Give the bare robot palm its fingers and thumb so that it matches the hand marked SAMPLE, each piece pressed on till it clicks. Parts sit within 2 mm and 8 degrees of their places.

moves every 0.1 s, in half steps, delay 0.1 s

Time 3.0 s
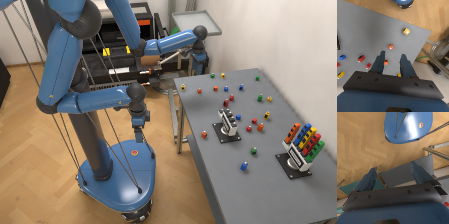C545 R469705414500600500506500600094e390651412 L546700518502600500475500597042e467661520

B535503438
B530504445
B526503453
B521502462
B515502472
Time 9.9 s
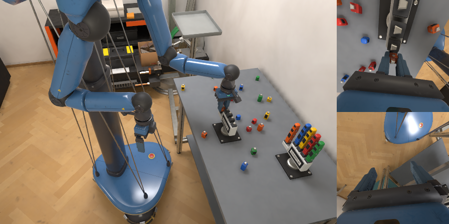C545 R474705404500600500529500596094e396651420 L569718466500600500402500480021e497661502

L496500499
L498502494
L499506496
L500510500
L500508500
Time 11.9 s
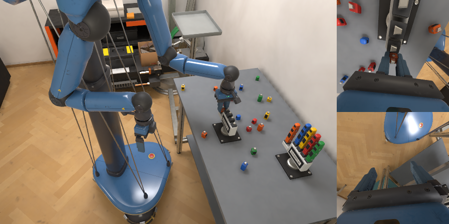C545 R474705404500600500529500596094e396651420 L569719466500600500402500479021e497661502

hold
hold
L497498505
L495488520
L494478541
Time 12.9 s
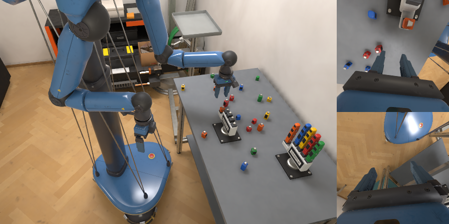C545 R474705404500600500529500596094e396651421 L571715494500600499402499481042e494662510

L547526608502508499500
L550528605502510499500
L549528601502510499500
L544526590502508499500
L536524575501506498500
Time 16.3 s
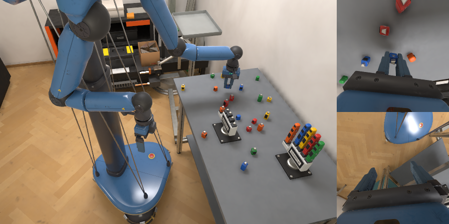C545 R474705404500600500529500596094e396651420 L587724520501600500407501537021e506658515

L486458438501586502500
L487466435501586502500
L485472436499586502500
L485476436498586501500
L485478436500584500500
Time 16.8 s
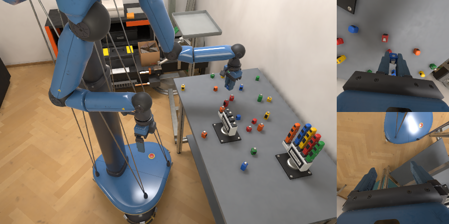C545 R474705404500600500529500596094e396651420 L583714502500600500465500594021e503660510

L485478436500584500500
L485478434500586500500
L485480434500586500500
L484482432500584500500
L484482430498584501500
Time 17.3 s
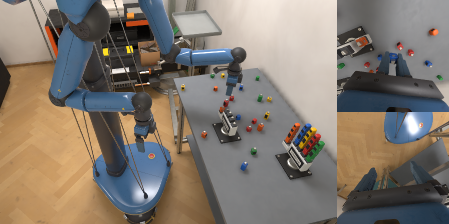C545 R474705404500600500529500596094e396651420 L579708484501600500545499589021e502660505

L482484424499584502500
L481486420500582500500
L482490424500572500500
L484496430500558500500
L488498447500538500500
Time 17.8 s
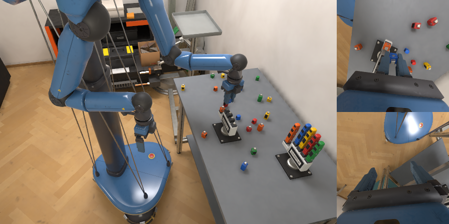C545 R474705404500600500529500596094e396651420 L574704463500600500594500534021e503658498

L492500469498520501500
L496500486498508501500
hold
hold
hold
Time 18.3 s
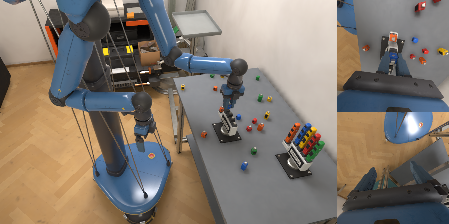C545 R474705404500600500529500596094e396651420 L572704457500600500598500521021e504658496

L501508498
L501516496
L503516495
L502512499
L499508502
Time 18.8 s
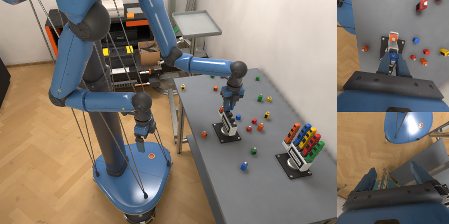C545 R474705404500600500529500596094e396651420 L573707456500600500598500521021e504657496

L497508503
L498506499
L498504494
L499506496
L500508500
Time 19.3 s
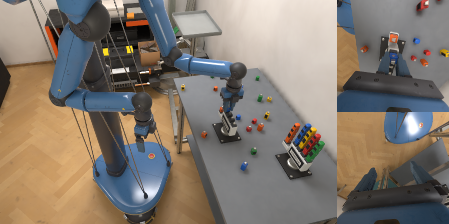C545 R474705404500600500529500596094e396651420 L572709456500600500598500521021e504658496

L502508499
hold
hold
hold
L500514500
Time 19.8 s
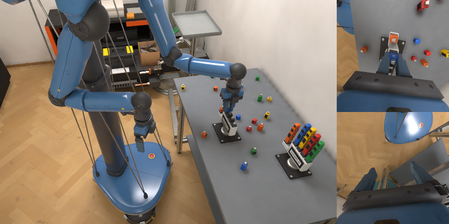C545 R474705404500600500529500596094e396651420 L572709456500600500598500521021e504657496

L500520500
L500522500
L499518498
L499508498
L499496498
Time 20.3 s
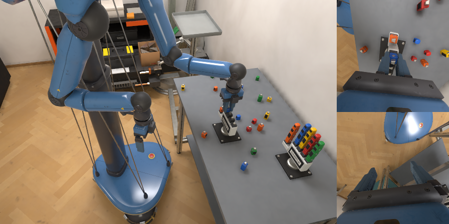C545 R474705404500600500529500596094e396651420 L572709456500600500598500521021e504658496

L499494498
hold
hold
L499494498500500500521
hold
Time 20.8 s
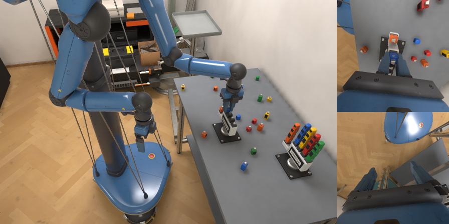C545 R474705404500600500529500596094e396651420 L572709456500600500598500521021e503658496

hold
hold
hold
hold
L501498504
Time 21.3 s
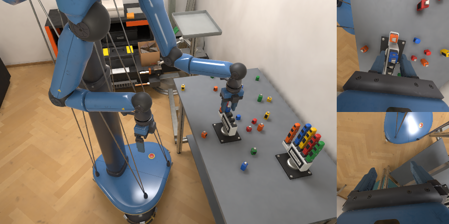C545 R474705404500600500529500596094e396651420 L572709456500600500598500521042e503658496

L497486519
L492476539
L488474573
L488478603500496500500
L491494614500490500500
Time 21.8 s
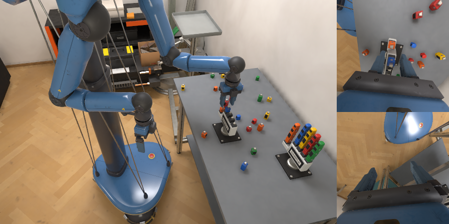C545 R474705404500600500529500596094e396651420 L571704468500600500598500521042e498660503

L496510617500484500500
L500520618501482502500
L502524617502480501500
L501526615502476499500
L499528616502476499500
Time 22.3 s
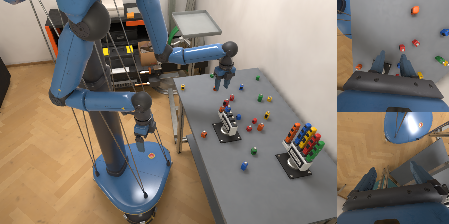C545 R474705404500600500529500596094e396651421 L570707501500600499593500537042e491663512

L500528618502476499500
L502528617502476499500
L504530617502476499500
L503532615502478499500
L503532615502480499500
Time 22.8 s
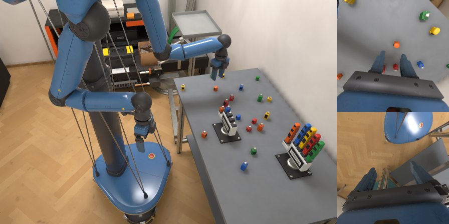C545 R474705404500600500529500596094e396651421 L570715533500600499582500557042e492662518

L505532612502482499500
L506530600502488499500
L505526583502494499500
L505520559
L505514534500498500500
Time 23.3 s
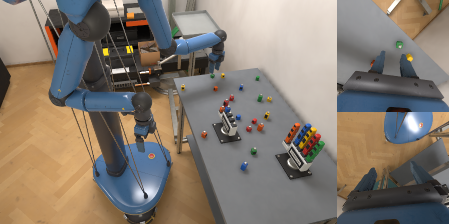C545 R474705404500600500529500596094e396651420 L571724559500600499575500566042e499660526

L504506514
hold
L500498500502500499500
hold
hold
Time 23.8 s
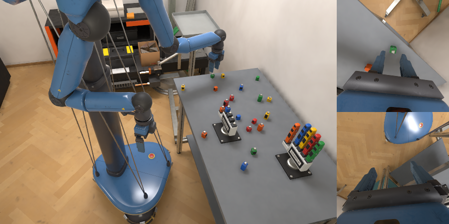C545 R474705404500600500529500596094e396651420 L572725562500600500575500567042e500660527

hold
L500520500
L500542500
L500552500
L500554500500500500490
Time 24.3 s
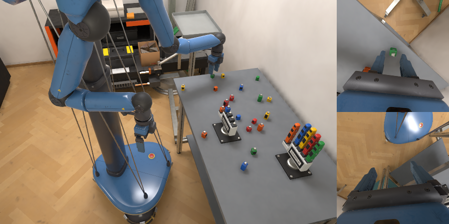C545 R474705404500600500529500596094e396651420 L572733562500600500575500567042e501659528

L500540500
L498522501
L500510500
hold
hold
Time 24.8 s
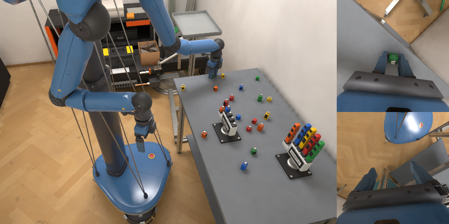C545 R474705404500600500529500596094e396651420 L572739562500600500575500567032e503659528

L500498500500500500468
hold
hold
hold
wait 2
L501478489
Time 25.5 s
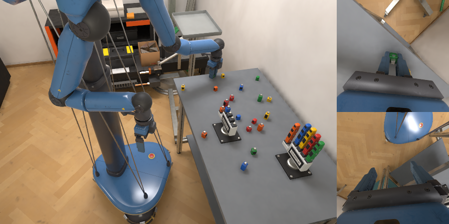C545 R474705404500600500529500596094e396651420 L572739562500600500575500567021e503659528

L504452476
L506432451
L507420426
L509422407500504500500
L510434396500510500500
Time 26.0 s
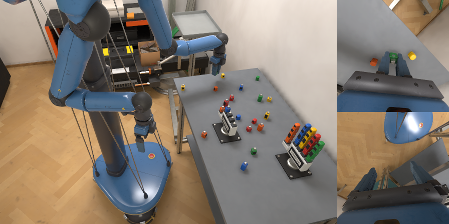C545 R474705404500600500529500596094e396651420 L574721547501600501575499566021e497661522

L508446388499514502500
L509454386499516502500
L509462384498516501500
L508466380498518501500
L507470378498520501500
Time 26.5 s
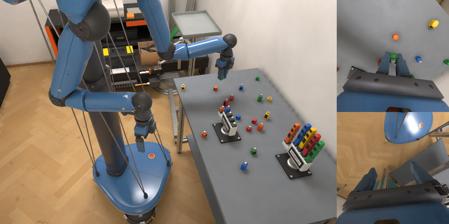C545 R474705404500600500529500596094e396651420 L576708515500600501584499554021e497662514

L509472378498520501500
L509474378498520501500
L509474378498522501500
L509476378498522501500
L509478378500520500500
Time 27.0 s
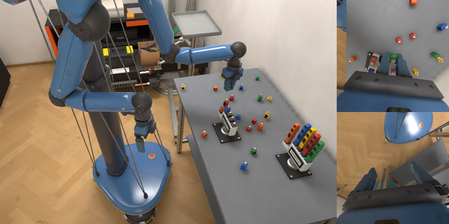C545 R474705404500600500529500596094e396651420 L578701482500600500593500536021e504659505

L507480376500518500500
L505484377498516501500
L501496378498514501500
L496510381498512501500
L491524397498508501500
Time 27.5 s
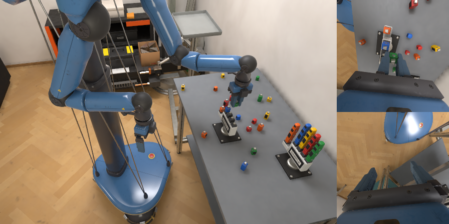C545 R474705404500600500529500596094e396651420 L579699448500600501598500522021e512652490

L490534416
L490530445
L494520470499500498500
L497510488
hold
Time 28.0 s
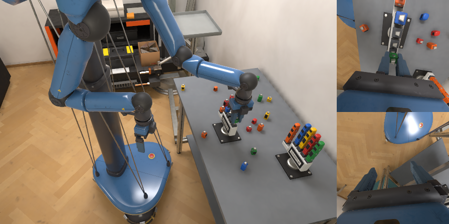C545 R474705404500600500529500596094e396651420 L577706434500600500598500521021e514649483

hold
L500500500
L500502500
L501508502
L499514504
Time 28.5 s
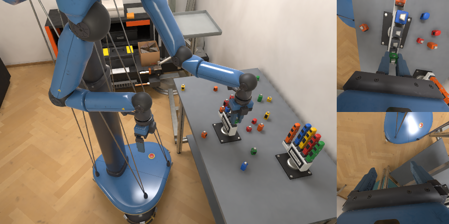C545 R474705404500600500529500596094e396651420 L577707434500600500598500521021e514649483

L499516504
L501514504
L499508504
L497506503
L498504499
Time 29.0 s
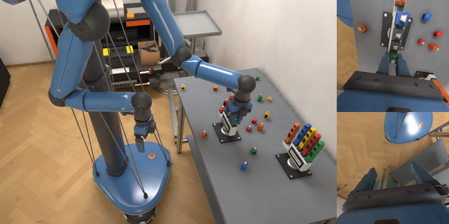C545 R474705404500600500529500596094e396651420 L577709435501600500598499521021e513650484

L498504494
L499506498
L500508500
L501508502
hold
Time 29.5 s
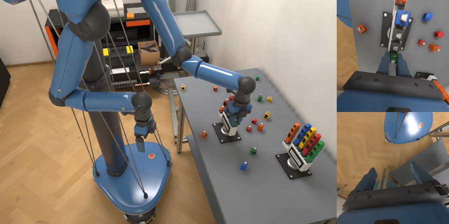C545 R474705404500600500529500596094e396651420 L577711435500600500598500521021e513649483

L500506500
hold
hold
L500514500
L500520500
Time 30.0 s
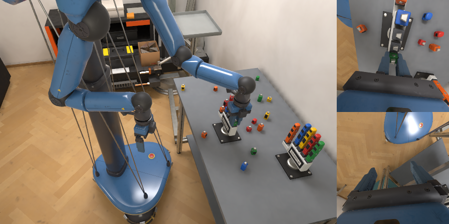C545 R474705404500600500529500596094e396651420 L577711435500600500598500521021e513649483

L500522500
L500518500
L500508500
L500496500
L500494500
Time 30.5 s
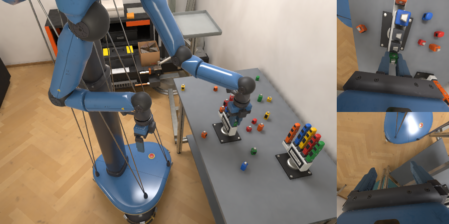C545 R474705404500600500529500596094e396652420 L577711435500600500598500521021e513650483

hold
hold
L499494498500500500521
hold
hold
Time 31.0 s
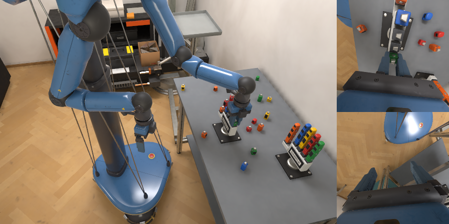C545 R474705404500600500529500596094e396651420 L577711435500600500598500521021e513650483

hold
hold
hold
L499498504
L498482517500498500500
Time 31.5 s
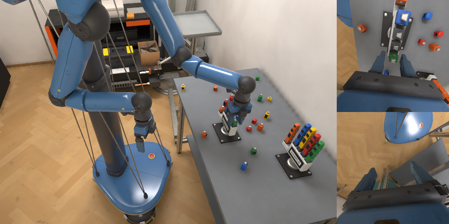C545 R474705404500600500529500596094e396651420 L577710435500600500598500521042e513650483

L499466535500494500500
L505452567500484500500
L512446594501474502500
L516458609501470502500
L519476613502468501500
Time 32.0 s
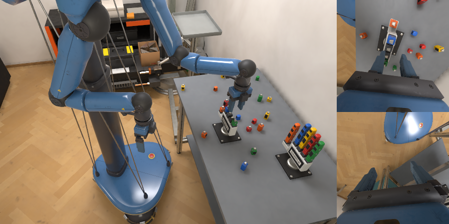C545 R474705404500600500529500596094e396651420 L579698455500600500593500538042e510654493

L519492605502472501500
L517502589502480501500
L512506561502488499500
L505506536502494499500
L502502516
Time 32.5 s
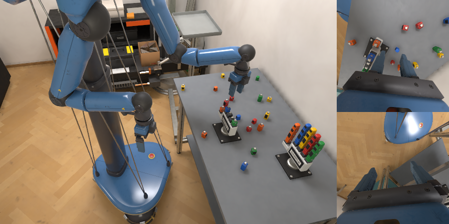C545 R474705404500600500529500596094e396651420 L583698475500600501585500553042e509656501

hold
hold
L500500500 B500500499
B501501492
B504504480
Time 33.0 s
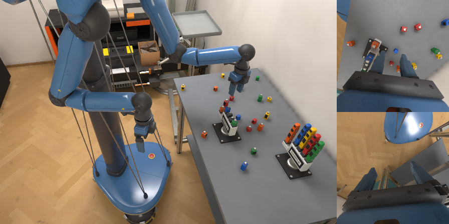C545 R474705404500600500530500596094e396651421 L583698475500600501585500552042e510656501

B507506466
B509508453
B511510443
B514512435
B515512431
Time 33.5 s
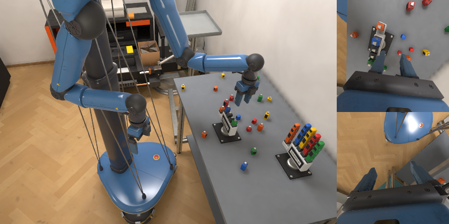C545 R468705401500600500547500588094e395651433 L589698450500600501594500535042e522656489

B515512429
B514511430
B513510434
B511510441
B509508452
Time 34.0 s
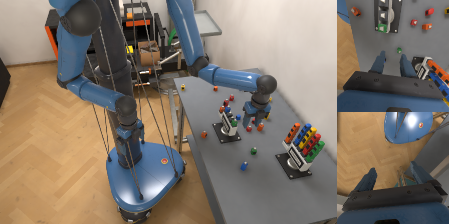C545 R459705399500600500568500573094e396651448 L588698415500600501600500510042e533656470

B507506465
B505504478
hold
hold
hold
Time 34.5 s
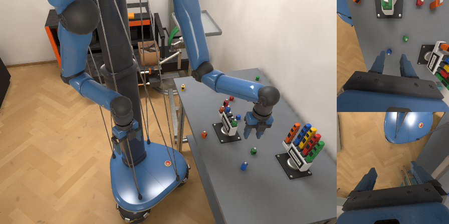C545 R456705398500600500573500568094e397651452 L587698406500600501600500502042e536656465

hold
hold
hold
L513510517500496500500
L527520540500490500500
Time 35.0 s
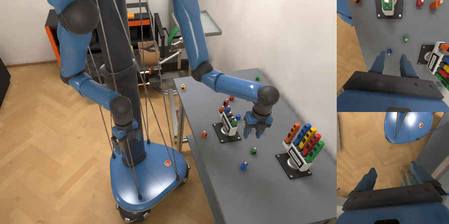C545 R456705398500600500573500568094e397651452 L588699407500600501600500504042e536656465

L544532565500482500500
L557540584500474500500
L564544593500466500500
L566546592499462498500
L567548590499462498500
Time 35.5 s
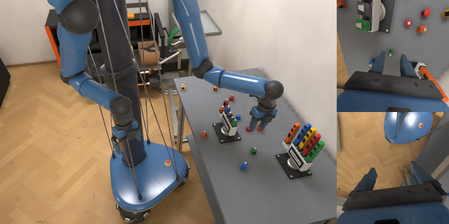C545 R456705399500600500573500568094e397651452 L603710429500600501595500530042e538658475

L568546586499466498500
L561540575499472498500
L550534563500480500500
L534524543500490500500
L521514525
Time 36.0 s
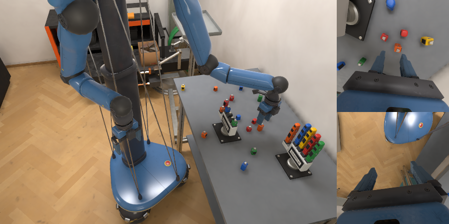C545 R456705399500600500573500568094e397651452 L618720448499600500586501551042e545657480

L509506512
hold
hold
hold
hold
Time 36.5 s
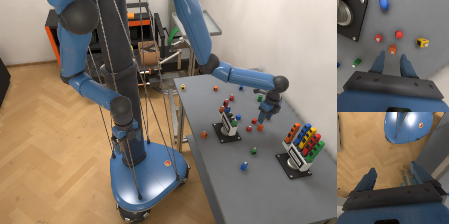C545 R456705398500600500573500568094e397651452 L619721450500600500586500551042e545657480

L500520500500504500500
L500542500500506500500
L502552499499504498500
L502554499499504498490
L500540500
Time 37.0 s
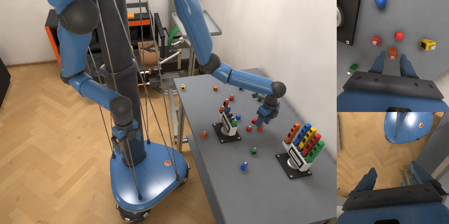C545 R456705399500600500573500568094e397651452 L619732450500600500588500548042e547656479

L500522500
L500508500
hold
hold
L500500500500500500468
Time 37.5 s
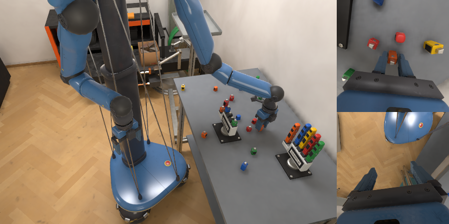C545 R456705399500600500573500568094e397651452 L619735450500600500588500547032e547656479

hold
hold
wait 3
L492480502500484500500
L483458507500464500500
L472444511500442500500
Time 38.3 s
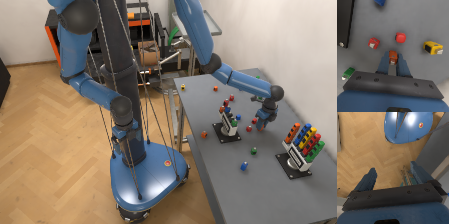C545 R456705398500600500573500568094e397651452 L618732450501600500583500555023e544657480

L461438518501422502500
L456442522501412502500
L456452522501410502500
L456460522501410502500
L457466524500410500500
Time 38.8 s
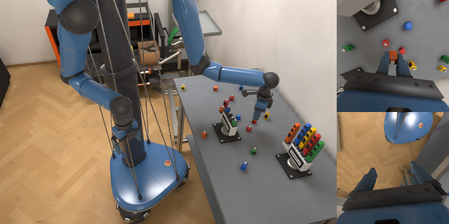C545 R456705399500600500573500568094e397651452 L607717455500600500522500598023e532662486

L455470524500410500500
L454472522501412502500
L452474523501412502500
L450478523500412500500
L448482524500412500500
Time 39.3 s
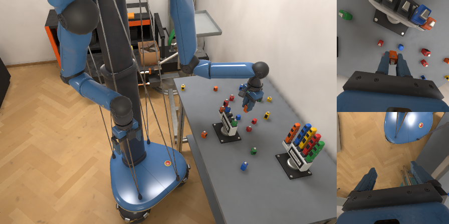C545 R456705399500600500573500568094e397651452 L595709462500600500440500580023e520664491

L446484522500412500500
L441486518500410500500
L433490513500412500500
L432494508500424500500
L436496500498436501500
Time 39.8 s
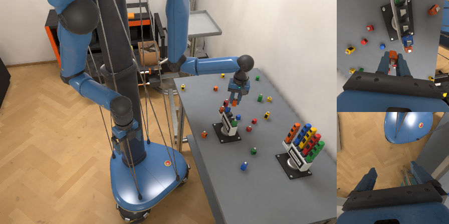C545 R456705399500600500573500568094e397651452 L578705467501600500400501510023e504664497

L452498498499454502500
L468502496501474502500
L485502498500488500500
hold
hold
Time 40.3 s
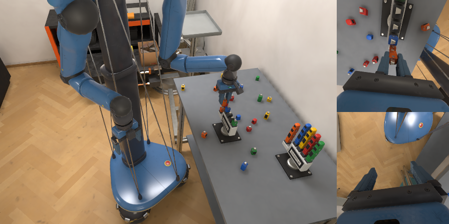C545 R456705399500600500573500568094e397651452 L568705466500600500402500479023e498663500

hold
L499508496
L500516494
L501516498
L502512499
